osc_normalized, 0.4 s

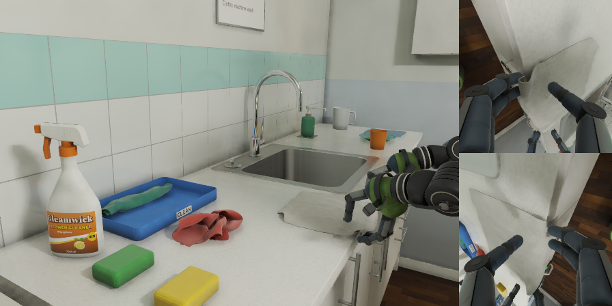R 513 -95 25, 52 25 -82, -79 -23 -57, 36, tips 0 -27 145, 12 26 147, -12 26 146. L 511 113 26, 51 -25 -82, 80 -22 56, 36, tips 0 27 145, 12 -26 146, -12 -26 146. Base. Camera 339 912 381, 53 -82 -24, -84 -55 1

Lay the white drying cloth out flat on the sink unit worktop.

[-0.018, 0.006, -0.018, -0.066, 0.024, 0.014, 0.30, 0.000, -0.035, 0.001, 0.000, 0.029, -0.001, 0.000, 0.029, -0.005, -0.025, -0.013, -0.023, 0.070, -0.008, -0.014, 0.31, 0.000, 0.024, -0.001, 0.000, -0.026, 0.000, 0.000, -0.026, 0.001, 0.000, 0.000, 0.000]
